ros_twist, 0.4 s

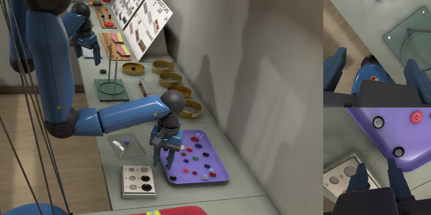R 422 -280 58, -1 0 -100, 81 -59 0, 34. L 353 408 121, 21 15 -97, 57 -82 0, 94. Base. Camera -87 -1219 870, 39 77 -50, 91 -39 12

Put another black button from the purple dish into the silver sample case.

right_twist: {linear: {x: 0.134, y: 0.043, z: -0.001}, angular: {x: 0.00, y: -0.01, z: -0.69}}
right_gripper: {position: 0.034}
left_twist: {linear: {x: 0.000, y: 0.000, z: 0.000}, angular: {x: 0.00, y: 0.00, z: 0.00}}
left_gripper: {position: 0.094}
cmd_vel: {linear: {x: 0.000, y: 0.000}, angular: {z: 0.000}}
